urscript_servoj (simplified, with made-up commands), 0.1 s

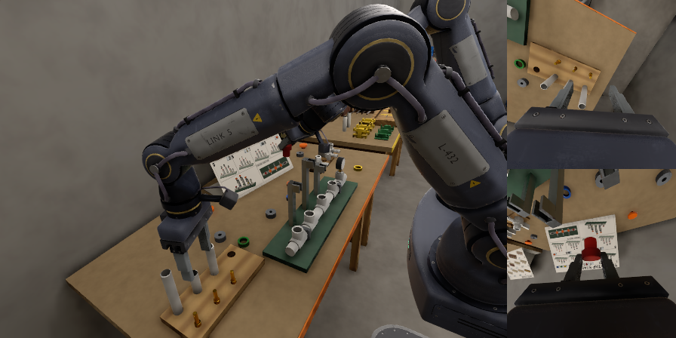R joints -43 39 -15 100 -75 43 105, 571 -65 294, 69 -26 -68, 36 93 0, 34. L joints 10 35 -15 73 -11 66 -1, 522 420 242, 0 0 -100, -31 95 0, 68. Torso joints 593. Base. Camera 182 667 628, 53 -72 -45, -83 -55 -9
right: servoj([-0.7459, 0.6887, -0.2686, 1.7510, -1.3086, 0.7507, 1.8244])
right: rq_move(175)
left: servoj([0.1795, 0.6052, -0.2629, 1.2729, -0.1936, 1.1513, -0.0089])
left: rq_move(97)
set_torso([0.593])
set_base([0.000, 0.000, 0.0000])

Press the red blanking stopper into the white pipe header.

right: servoj([-0.8467, 0.7336, -0.2406, 1.7675, -1.3066, 0.8052, 1.9090])
right: rq_move(199)
